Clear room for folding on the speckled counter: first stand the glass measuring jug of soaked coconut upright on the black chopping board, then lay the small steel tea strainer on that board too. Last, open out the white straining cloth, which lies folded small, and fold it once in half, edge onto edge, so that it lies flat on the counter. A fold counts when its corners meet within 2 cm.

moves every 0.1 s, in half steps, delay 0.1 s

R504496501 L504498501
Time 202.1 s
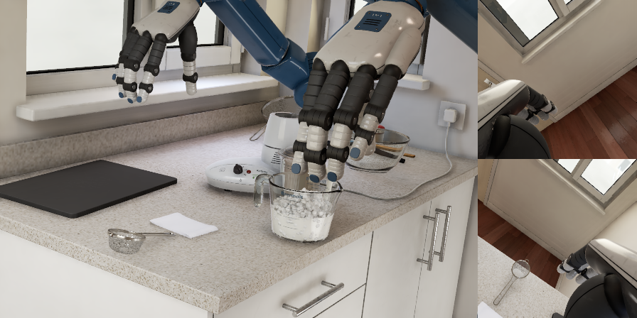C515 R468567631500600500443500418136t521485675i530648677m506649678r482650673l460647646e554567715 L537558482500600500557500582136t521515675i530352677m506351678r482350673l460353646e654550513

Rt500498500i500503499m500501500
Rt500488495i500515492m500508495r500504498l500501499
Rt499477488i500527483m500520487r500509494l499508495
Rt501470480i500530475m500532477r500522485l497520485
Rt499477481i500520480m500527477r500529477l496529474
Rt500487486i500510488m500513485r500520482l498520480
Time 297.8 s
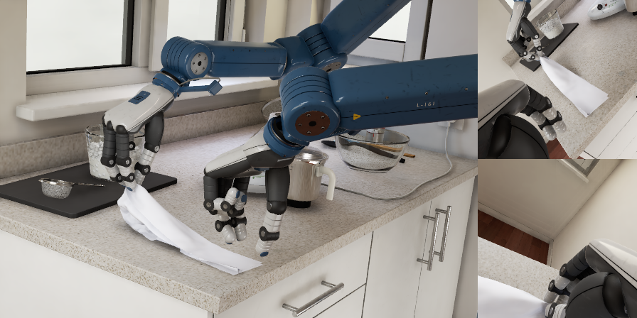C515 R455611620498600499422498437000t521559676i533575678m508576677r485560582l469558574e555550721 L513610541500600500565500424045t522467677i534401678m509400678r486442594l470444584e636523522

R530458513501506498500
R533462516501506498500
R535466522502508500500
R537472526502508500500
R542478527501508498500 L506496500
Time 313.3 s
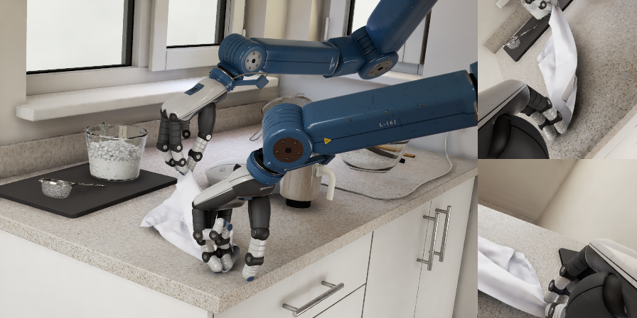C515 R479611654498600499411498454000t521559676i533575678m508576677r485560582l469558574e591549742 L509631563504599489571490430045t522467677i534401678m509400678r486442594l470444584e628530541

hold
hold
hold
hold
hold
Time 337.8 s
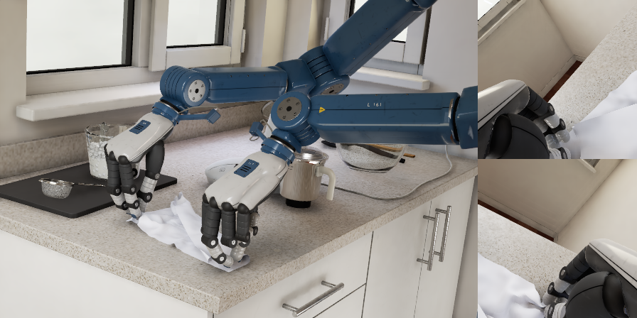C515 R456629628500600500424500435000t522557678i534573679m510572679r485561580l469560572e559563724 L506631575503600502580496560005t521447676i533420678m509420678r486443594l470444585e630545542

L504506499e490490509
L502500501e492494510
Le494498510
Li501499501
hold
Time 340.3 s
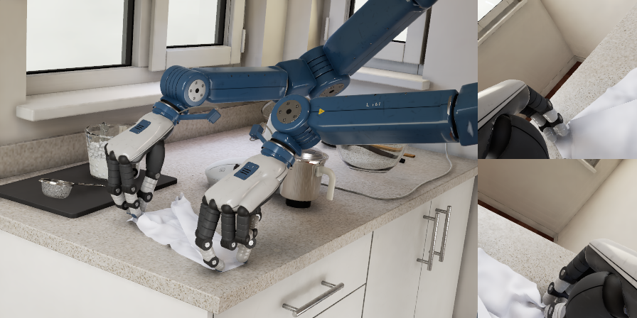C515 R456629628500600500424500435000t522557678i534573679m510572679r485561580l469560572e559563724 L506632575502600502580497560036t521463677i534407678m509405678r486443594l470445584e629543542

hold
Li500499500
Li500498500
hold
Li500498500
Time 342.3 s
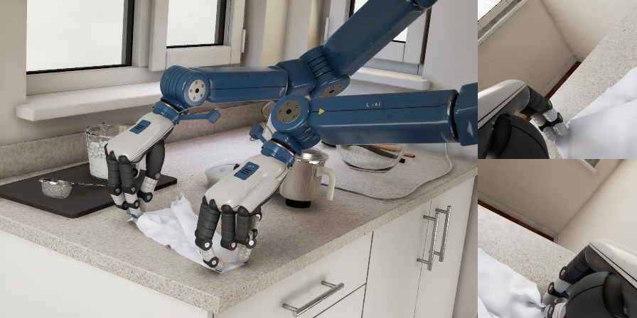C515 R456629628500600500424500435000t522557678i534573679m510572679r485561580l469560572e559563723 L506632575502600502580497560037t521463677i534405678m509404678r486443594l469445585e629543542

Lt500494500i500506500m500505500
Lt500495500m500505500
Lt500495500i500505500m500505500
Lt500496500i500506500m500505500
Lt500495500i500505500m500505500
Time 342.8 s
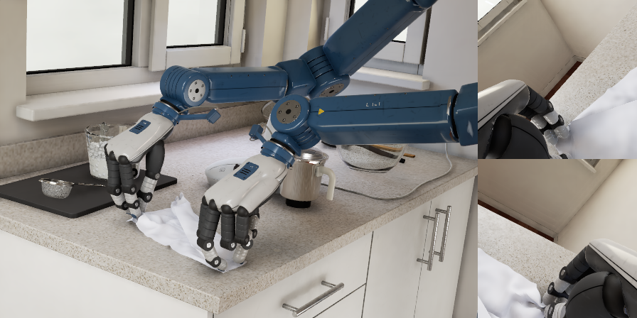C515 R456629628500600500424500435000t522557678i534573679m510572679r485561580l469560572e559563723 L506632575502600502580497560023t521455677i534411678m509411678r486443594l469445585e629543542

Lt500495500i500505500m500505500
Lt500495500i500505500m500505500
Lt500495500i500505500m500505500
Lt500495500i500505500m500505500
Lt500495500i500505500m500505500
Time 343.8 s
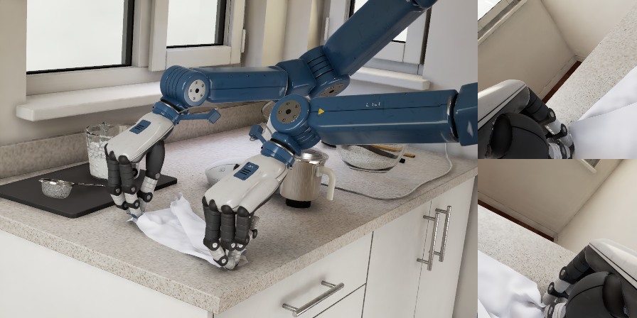C515 R456629628500600500424500435000t522557678i534573679m510572679r485561580l469560572e559563724 L506632575503600502580497560000t521442678i534428679m509427678r486443594l469445585e629543542

Lt501490497i498506498m500505498r500500496l501500497
Lt501487495i498507497m499506497l501499496
Lt501487496i498506498r500500496l501499496
Lr500500496l501499496
Lr500500496
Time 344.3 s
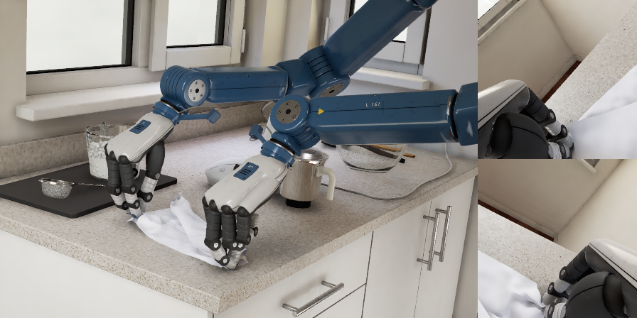C515 R456629628500600500424500435000t522557678i534573679m510572679r485561580l469560572e559563724 L506632575503600502580496560000t521440677i534429678m509428678r486443589l470444580e628543542

Lr500499496l500499497
Lr499499496l500499497
Lr499499496l500499497
Lr500499496l500499497
Lr500499497l500499497
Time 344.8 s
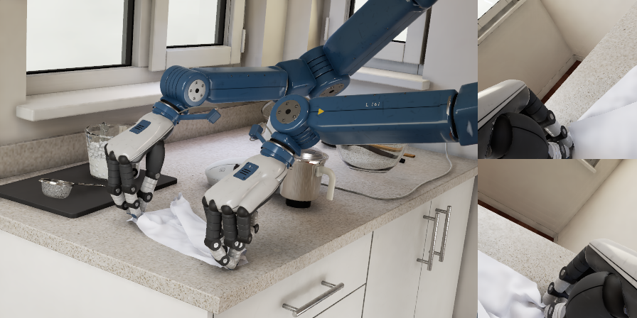C515 R456629628500600500424500435000t522557678i534573679m510572679r485561580l469560572e559563724 L506632575503600502580496560000t521440677i534429678m509428678r486442583l470442575e628543542

Lr500498498
hold
Lr499498499
Lr499498499
hold
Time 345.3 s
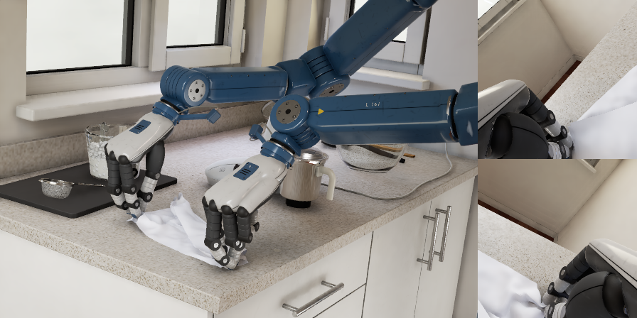C515 R456629628500600500424500435000t522557678i534573679m510572679r485561580l469560572e559563724 L506632575503600502580496560000t521440677i534429678m509428678r486440580l469441572e628543542

hold
hold
hold
hold
hold
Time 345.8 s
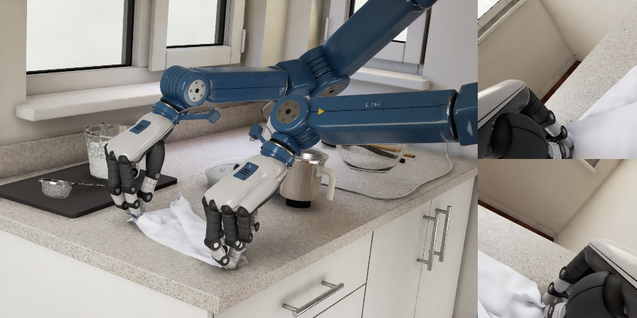C515 R456629628500600500424500435000t522557678i534573679m510572679r485561580l469560572e559563724 L506632575503600502580496560000t521440677i534430678m509428678r486439580l469441572e628543542

hold
hold
hold
hold
hold
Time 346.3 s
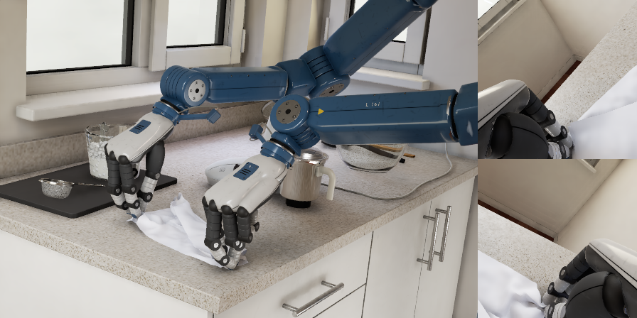C515 R456629628500600500424500435000t522557678i534573679m510572679r485561580l469560572e559563724 L506632575503600502580496560000t521440677i534430678m509428678r486439580l469441572e628543542

hold
hold
hold
hold
hold
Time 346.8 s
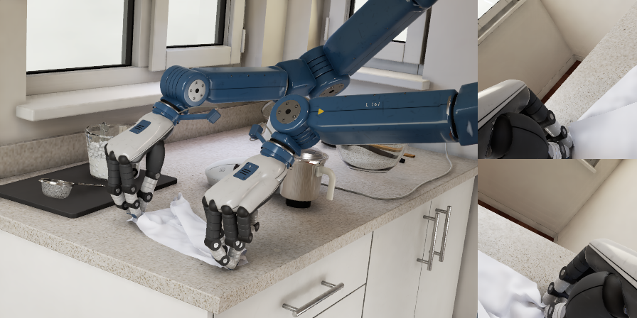C515 R456629628500600500424500435000t522557678i534573679m510572679r485561580l469560572e559563724 L506632575503600502580496560000t521440677i534430678m509428678r486439580l469441572e628543542

hold
hold
R506498499 L499500490t501488496
R511498495 L495502481500502500500t501496498i500498501m500499499r500501502l501501502e499508513
R515498492 L494502475t501509499i501488501m501487500r500501505l501501505e502514514
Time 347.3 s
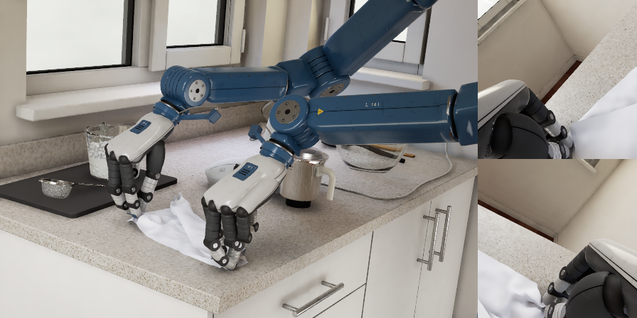C515 R457629627500600500424500435000t522557678i534573679m510572679r485561580l469560572e559563723 L506632574503600502580496560000t521440677i534430678m509428678r486439580l469441572e628543542

R515496492 L494502477t501517499i501480500m500481501r500505510l502504508e502512516
R513496493 L494502475499502502500t501519500i501480500m500482500r500503510l501502509
R511496495 L492502477t500512500i501482500m500489500r500501507l500501506
R511498495 L492502475500502500500i499485499m500493500r500500503l500500503
R511498495 L493502479500502500500i499487500r500500502l500500502
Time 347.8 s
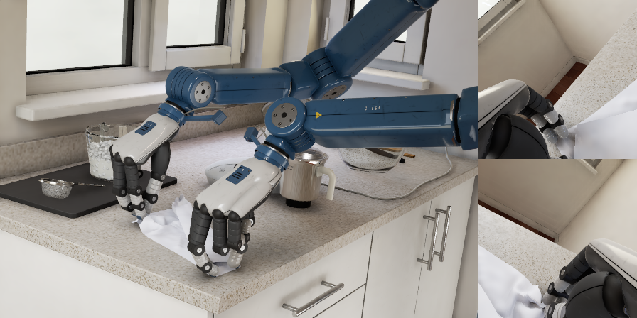C515 R459629625500600500424500435000t522557678i534573679m510572679r485561580l469560572e560564723 L503632568503600502581496558030t521460676i534410677m509408677r486443592l470444583e629545542

R509498496 L497502486
Lt500498500i500491501m500497501
Lt500494499i501497501m500500501r500500499l501500499
Lt500491499i501502501m500503500r500500496l501500496
Lt500492499
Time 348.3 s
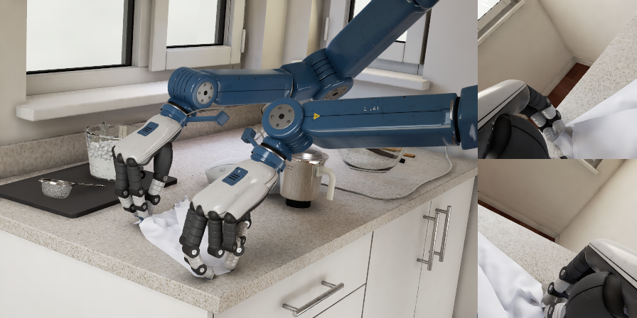C515 R460629625500600500424500435000t522557678i534573679m510572679r485561580l469560572e561565723 L501632566503600502582497558032t522456676i533400677m509406677r486443593l470444584e629544542

Lm500502499r500500496l501499496
Lt500497499i500503500m500502499r500500496l501499496
L506502500t500499500r500499496
Lt500510502i500505501m500498502r500500503l500501503
Li500505501m500497502r500501505l500501503
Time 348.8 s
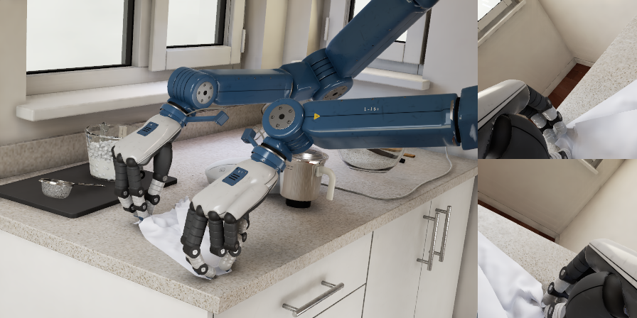C515 R460629625500600500424500435000t522557678i534573679m510572679r485561580l469560572e561565723 L501632565502600502581497558021t522449675i534403677m509410676r486443586l470443578e629544542

hold
Lm500499500r500500503l500500503
Li500501500
Lr500499502
Lt500501500l500500501
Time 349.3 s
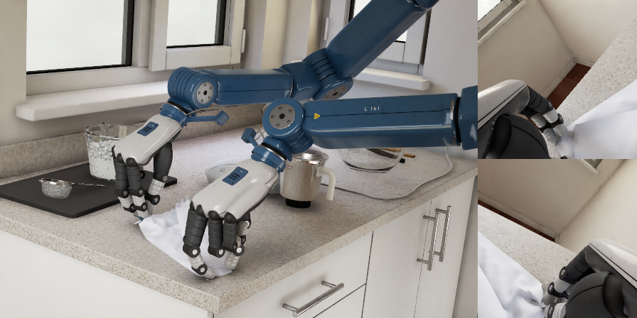C515 R460629625500600500424500435000t522557678i534573679m510572679r485561580l469560572e561565723 L501632565502600502581497558031t522460677i534408678m509407678r486444593l470444584e629544542

hold
Li500499500
hold
hold
hold
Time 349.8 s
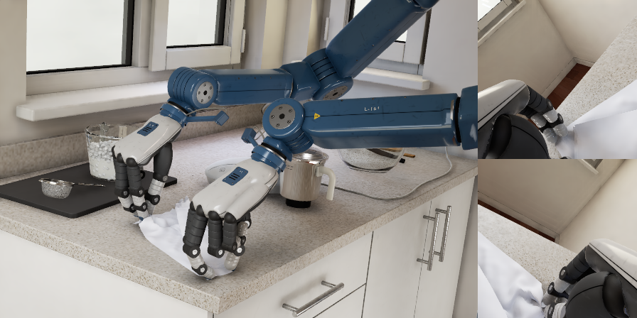C515 R460629625500600500424500435000t522557678i534573679m510572679r485561580l469560572e561565723 L501632565502600502581497558032t521460677i534408678m509407678r486443594l469444584e629544542

hold
L504502501
hold
Li500499501
hold
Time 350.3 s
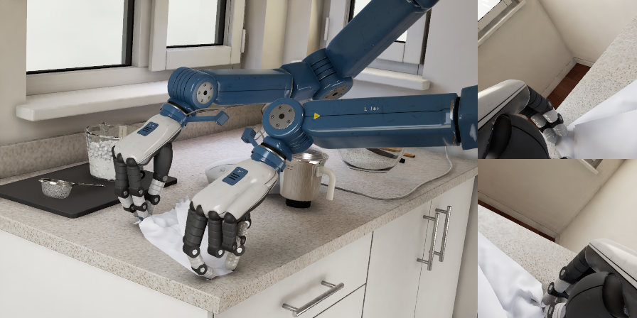C515 R460629625500600500424500435000t522557678i534573679m510572679r485561580l469560572e561565723 L501632565502600502581497558032t521460677i533408678m509407678r486443594l469444584e629544542

Li500498501
hold
Li501498500
Rt500512496i499496498m499494497
Rt500503498i500503499m499502498r500499502l501498503
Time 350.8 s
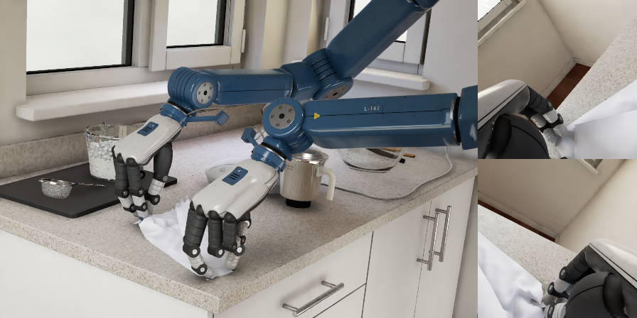C515 R460629625500600500424500435000t522557678i534573679m510572679r485561580l469560572e561565723 L501632565502600502581497558032t521460677i534408678m509407678r486443594l469444584e629544542

Rt500491499i500513500m500513499r500497509l502496506 Li501497501
Rt499484499i499514499m500518499r500498507l501497510
Rt499484500i500515500m500516500r500498509
Ri500508500m500508500r500499507l500500505 Li500497500
Rm500502500r500499504
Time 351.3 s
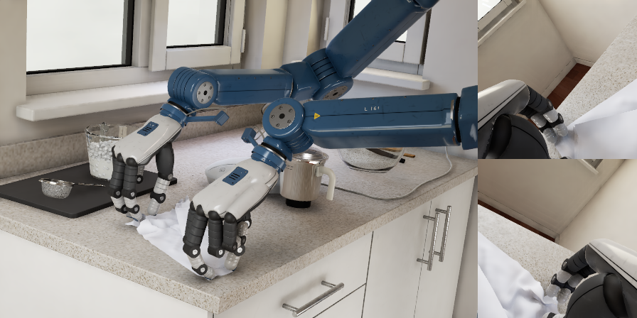C515 R460629625500600500424500435027t521542676i533590678m509591678r486557591l469556583e561565723 L501632565502600502581497558032t522460677i534408678m509407678r486443594l469444584e629544542

Rr500500502
L504502501i500497501
hold
R504490501
R506472500
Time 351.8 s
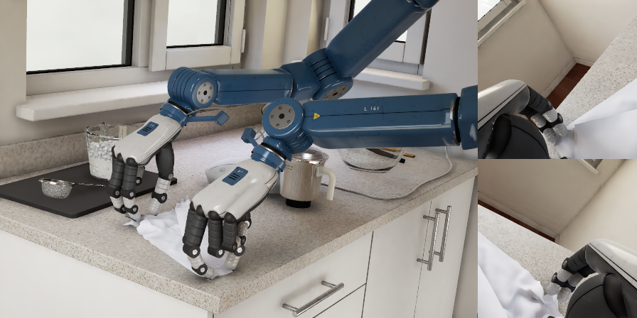C515 R460629625500600500424500435030t521540676i533592678m509592678r486557594l470556584e561565723 L501632565502600502581497558032t522460677i533407678m509407678r486443594l469444584e629544542

R516460498500498500500
R544470493503492497500 Li501497501m501500500
R571486488505486495500
R584496483507484494500
R591502483506484492500
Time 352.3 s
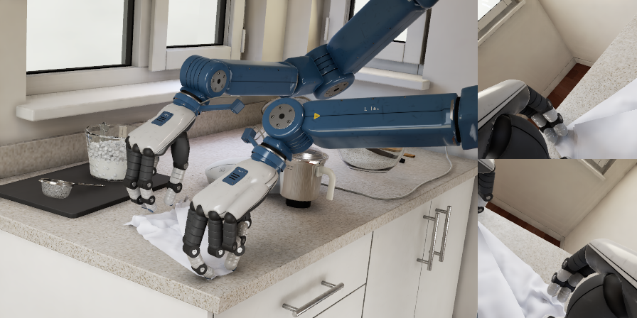C515 R471623623501600503428503430030t521540676i533592678m509592678r486557594l470556584e562562727 L501632565502600502581497558032t522460677i534407678m510407678r486443594l469444584e629544542

R592502481506484492500 Lm499500500
R588502482506484492500
R579504484506486492500
R564512490504488493500 Li501497502
R537522493
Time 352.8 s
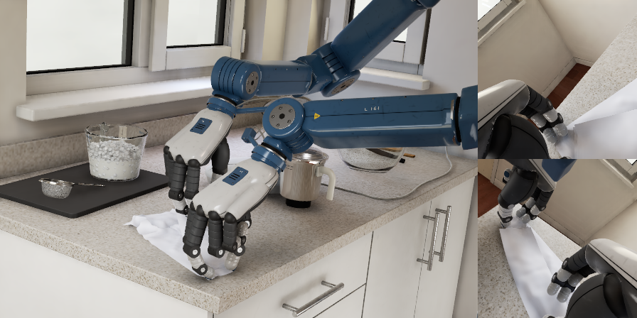C515 R493624619505599509439511422030t521540676i533592678m509592678r486557594l470556584e565561731 L501632565502600502581497558032t522460677i534407678m509407678r486443594l469444584e629544542

R516526498501498496500
R504516499
Li500496500
hold
hold
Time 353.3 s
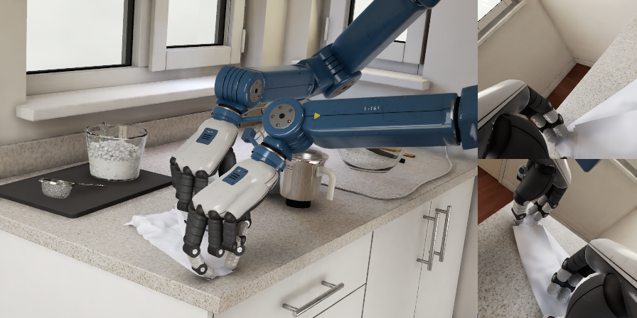C515 R496628618507599510440512421030t521540676i533592678m509592678r486557594l470556584e566562731 L501632565502600502581497558032t522460677i533408678m509407678r486443594l469444584e629544542

hold
hold
R502498501
hold
hold
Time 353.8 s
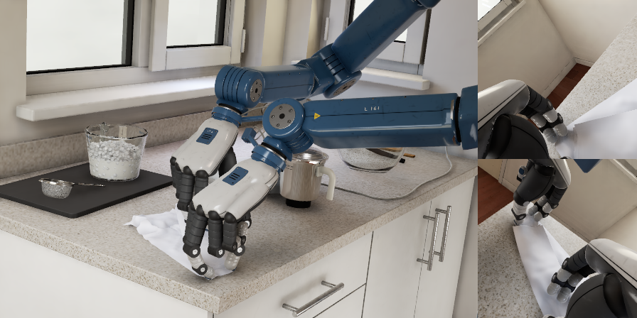C515 R496628618508599510440512421030t521540676i533592678m509592678r486557594l470556584e566562731 L501632565502600502581497558032t522460677i533407678m509407678r486443594l469444584e629544542

Li501496501
hold
hold
hold
hold
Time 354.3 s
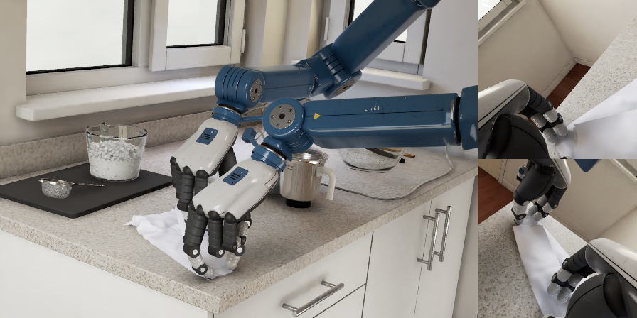C515 R496628618508599510440512421030t521540676i533592678m509592678r486557594l470556584e566562731 L501632565502600502581497558032t522460677i534407678m509407678r486443594l469444584e629544542

hold
hold
R502506500 L504506501e490492511
R501514498 L504510501e488490511
R502514500 Le489494513
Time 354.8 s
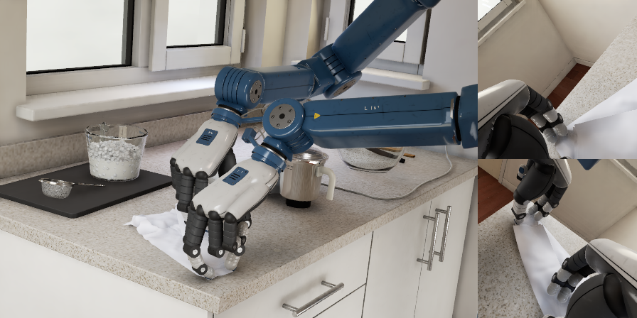C515 R496629618508599510440512421030t521540676i533592678m509592678r486557594l470556584e566562731 L501632565502600502582497558032t522460677i534407678m509407678r486443594l469444584e629544542

R500510500 L504510501
hold
R502500501500498500500
R510496508500492500500
R518496514500486500500
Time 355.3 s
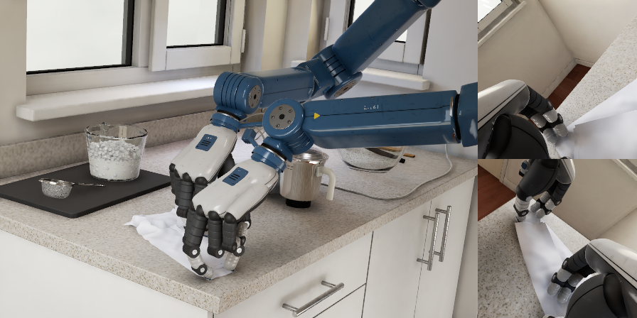C515 R496631618508599510441513420030t521540676i533592678m509592678r486557594l470556584e566562730 L501632565502600502581498558031t522460677i533408678m509407678r486443594l469444584e628543542

R521496517498482500500 Li502494502m501499501
R521498517500480500500
R520500515500480500500
R520500515500482500500
R521500517500482498500 Li501493502m500498500
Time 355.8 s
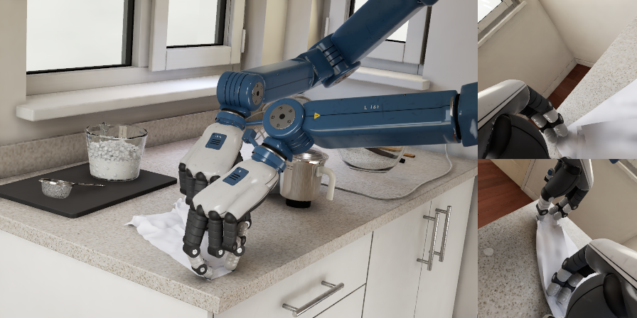C515 R501631622505599511456512411030t521540676i533592678m509592678r486557594l470556584e566556736 L501632565502600502581498558031t522460677i534408678m509407678r486443594l469444584e628543542

R519498518500482498500
R518498516500482500500
R520498515500482500500 Lm499500500
R520498515500482498500 Li501492501m500501500
R518498514500484498500 Lm500501500
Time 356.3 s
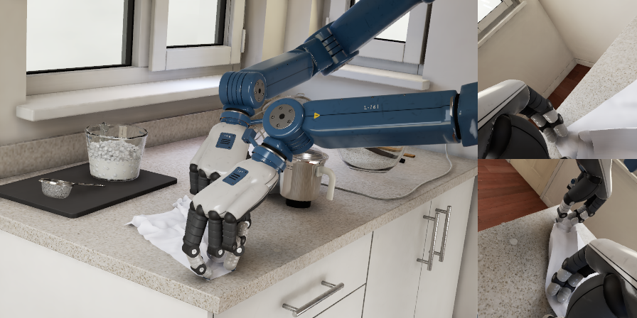C515 R505631627503599512472512405030t521540676i533592678m509592678r486557594l470556584e565549742 L501632565502600502581498558032t522460677i533408678m509406678r486443594l469444584e628543542

R513498509501490498500
Li502492502
R502498500500500500500
hold
hold
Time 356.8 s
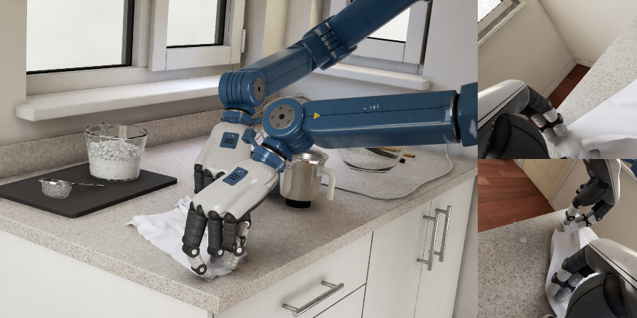C515 R507631628503599512478512403030t521540676i533592678m509592678r486557594l470556584e563546743 L501632565502600502582498558032t522460677i534407678m509407678r486443594l469444584e628543542

hold
hold
hold
hold
hold
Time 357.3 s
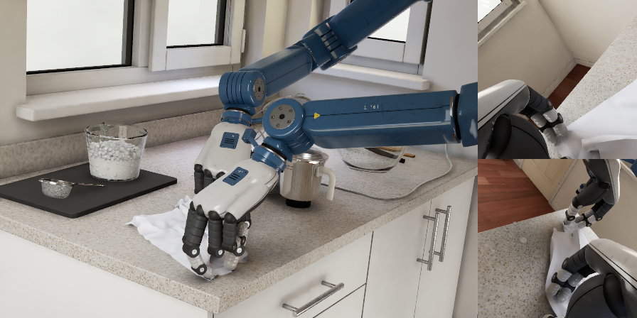C515 R507631628503599512478512403030t521540676i533592678m509592678r486557594l470556584e564546743 L501632565502600502581498558032t522460677i534407678m509407678r486443594l469444584e628543542

hold
hold
hold
Li501492503
hold
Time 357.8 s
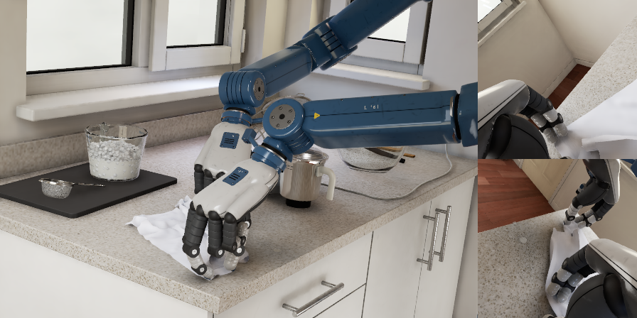C515 R507631628503599512478512403030t521540676i533592678m509592678r486557594l470556584e564546743 L501632565502600502581498558032t522460677i534407678m509407678r486443594l469444584e628543542

hold
hold
Li502491501
hold
hold
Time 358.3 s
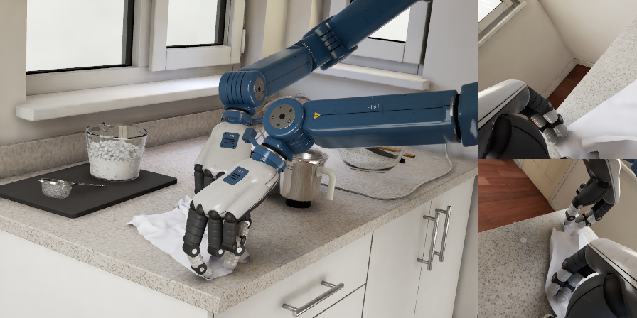C515 R507631628503599512478512403030t521540676i533592678m509592678r486557594l470556584e563546743 L501632565501600502582498558032t522460677i534407678m509407678r486443594l469444584e628543542

hold
hold
hold
hold
hold
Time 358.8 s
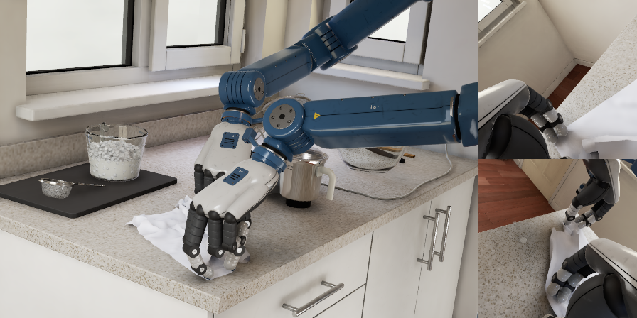C515 R507631628503599512478512403030t521540676i533592678m509592678r486557594l470556584e563546743 L501632565502600502582498558032t522460677i534407678m509407678r486443594l469444584e628543542

hold
hold
hold
hold
hold
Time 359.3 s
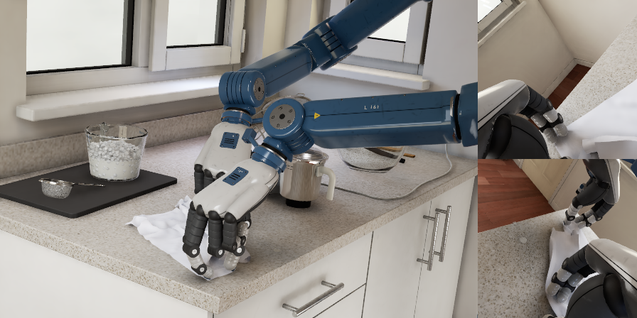C515 R507631628503599512478512403030t521540676i533592678m509592678r486557594l470556584e563546743 L501632565502600502582498558032t522460677i534407678m509407678r486443594l469444584e628543542

hold
hold
hold
Li501491502
hold
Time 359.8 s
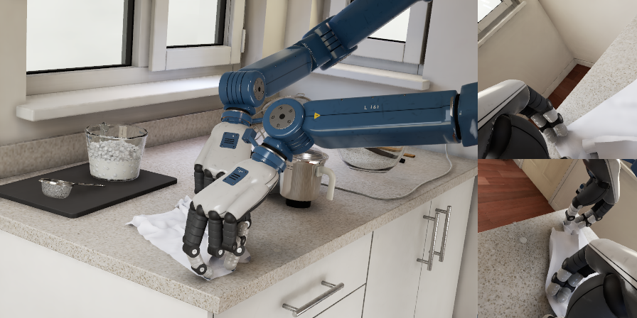C515 R507631628503599512478512403030t521540676i533592678m509592678r486557594l470556584e563546743 L501632565502600502582498558032t522460677i534407678m509407678r486443594l469444584e628543542

hold
Li502491502
hold
hold
hold
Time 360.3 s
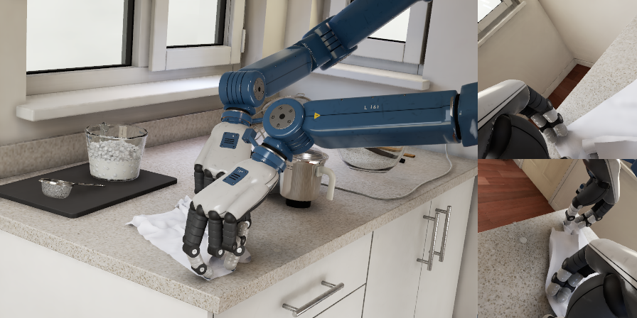C515 R507631628503599512478512403030t521540676i533592678m509592678r486557594l470556584e563546743 L501632565502600502582498558032t522460677i534407678m509407678r486443594l469444584e628543542

hold
hold
hold
L504504501t500499500i501493502m500501500
L504498501t500497500i500499501e497506513
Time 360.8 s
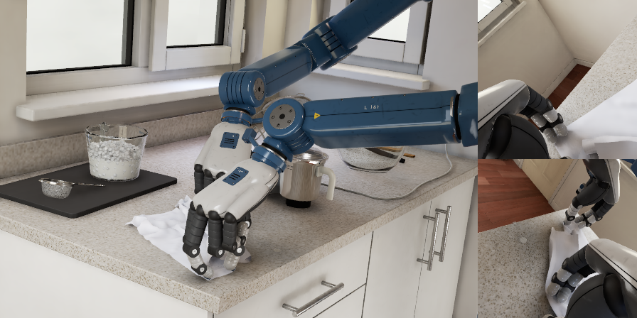C515 R507631628503599512478512403030t521540676i533592678m509592678r486557594l470556584e563546743 L501632565502600502581498558032t522460677i534407678m509407678r486443594l469444584e628543542

L502496501500502498500t500494499i500503499m500503499r500499498l501500498e498506515
L500496506500504500500t500490498i499508498m500504499r500500496l501499496
L498496509499506502500t500501500i500503499m500501500r500500501l500500501
L498498509m500499501e488488509
L501504506498502500500e486484510
